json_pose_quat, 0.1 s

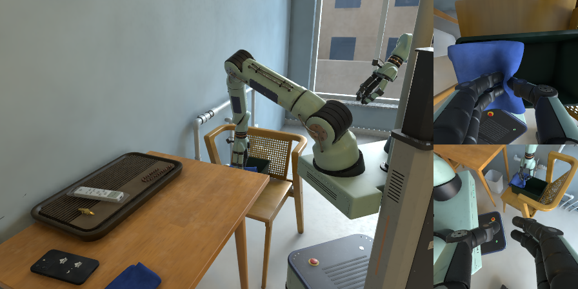R 326 -158 972, 7 60 -80, 96 -26 -11, 23, tips 0 -23 176, 15 22 178, -15 21 178. L 579 331 595, 0 -1 -100, 71 -71 0, 4, tips 0 14 177, 15 -13 179, -15 -14 179. Camera -782 873 1384, 87 -26 -41, -30 -95 -4
{"right": {"position": [0.326, -0.158, 0.972], "rotation": [0.233, -0.763, -0.563, -0.216], "gripper": 0.023, "thumb": [0.000, -0.023, 0.176], "index": [0.015, 0.022, 0.178], "middle": [-0.015, 0.021, 0.178]}, "left": {"position": [0.579, 0.331, 0.595], "rotation": [0.002, 0.924, 0.383, -0.003], "gripper": 0.004, "thumb": [0.000, 0.014, 0.177], "index": [0.015, -0.013, 0.179], "middle": [-0.015, -0.014, 0.179]}}

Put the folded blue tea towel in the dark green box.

{"right": {"rotation": [0.234, -0.763, -0.563, -0.216], "index": [0.015, 0.023, 0.178]}, "left": {"position": [0.604, 0.307, 0.565], "rotation": [0.003, 0.924, 0.383, 0.001], "gripper": 0.000, "thumb": [0.000, 0.003, 0.173], "index": [0.015, -0.004, 0.175], "middle": [-0.015, -0.005, 0.175]}}
